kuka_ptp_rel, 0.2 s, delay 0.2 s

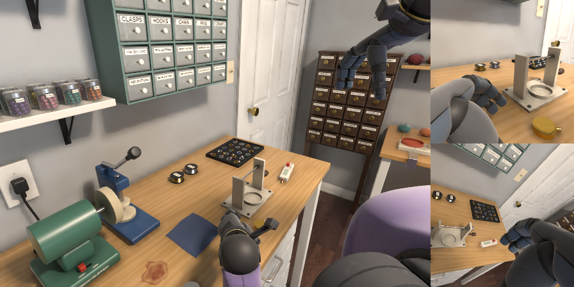R joints 134 -2 -71 82 -93 109 -97, 409 68 1284, 0 0 -100, 100 0 0, 83, tips 17 -11 104, 26 92 107, 7 92 107. L joints -2 11 12 140 23 -72 45, 449 267 917, 43 -54 -73, -85 -50 -13, 65, tips 17 0 106, 26 -81 107, 7 -81 107. Torso joints 305. Camera -20 408 1377, 90 -12 -41, -14 -99 0

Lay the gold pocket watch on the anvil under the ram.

R: PTP_REL {A1 -0.04, A2 0.03, A3 -0.01, A4 0.11, A5 0.00, A6 -0.01, A7 0.07}
L: PTP_REL {A1 0.86, A2 -0.61, A3 -2.57, A4 -0.51, A5 -4.59, A6 -0.50, A7 2.99}
L: GRIP(65.3)
